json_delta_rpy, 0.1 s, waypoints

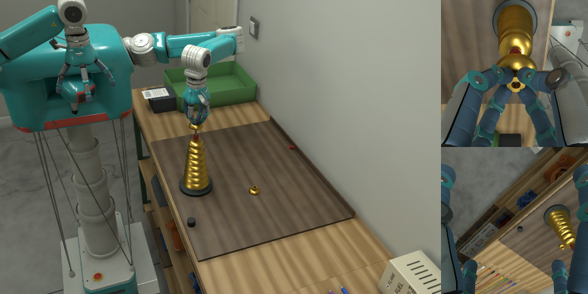R 352 51 452, 0 0 -100, 0 100 0, 126, tips 0 -73 123, 72 0 123, 0 72 123, -72 0 123. L 378 367 295, 0 0 -100, 71 -70 0, 12, tips 0 13 123, 11 0 124, 0 -13 124, -14 0 123. Base. Camera 1422 36 998, -75 30 -60, 35 94 3

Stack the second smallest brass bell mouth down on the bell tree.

{"right": {"position": {"x": -0.1, "y": 0.6, "z": 0.8}, "thumb": {"thumb_x": 0.0, "thumb_y": 0.1, "thumb_z": 0.0}, "middle": {"middle_x": 0.0, "middle_y": -0.1, "middle_z": 0.0}}, "left": {"position": {"x": -0.3, "y": -0.8, "z": -5.5}, "rotation": {"roll": 0.3, "pitch": 0.0, "yaw": -0.1}, "grip": 0.01, "thumb": {"thumb_x": 0.0, "thumb_y": -11.7, "thumb_z": -6.7}, "index": {"index_x": -14.1, "index_y": 4.0, "index_z": -8.0}, "middle": {"middle_x": -1.0, "middle_y": 11.3, "middle_z": -6.1}, "ring": {"ring_x": 15.0, "ring_y": 3.5, "ring_z": -8.0}}}
